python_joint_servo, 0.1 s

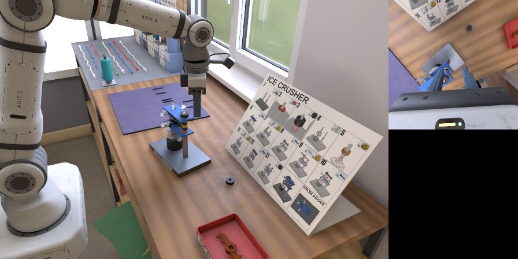R joints -2 12 99 0 69 22, 541 22 221, 1 0 -100, -34 -94 -1, 42. Torso joints 405. Camera 266 -694 643, 29 79 -54, 94 -35 0
arm.servo_j([-0.043, 0.206, 1.722, 0.005, 1.204, 0.390])
arm.gripper.move(0.042)
torso.move(0.405)

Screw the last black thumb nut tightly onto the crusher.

arm.servo_j([0.000, 0.249, 1.696, -0.003, 1.191, 0.192])
